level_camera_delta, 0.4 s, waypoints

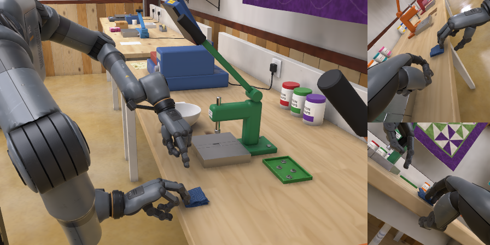R -19 528 734, 72 66 19, 64 -75 18, 44, tips 17 17 123, 26 77 125, 6 77 125, -13 40 66. L -21 481 910, 7 99 -8, -64 10 77, 0, tips 35 -77 94, 29 -110 121, 6 -40 65, -13 -37 60. Camera 524, 0 38 93, 100 0 0

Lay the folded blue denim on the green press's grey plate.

R474500493500500499499t500500500i500499500m500500499r500500500 L500500500t500500501i500500500m500500500r500500500
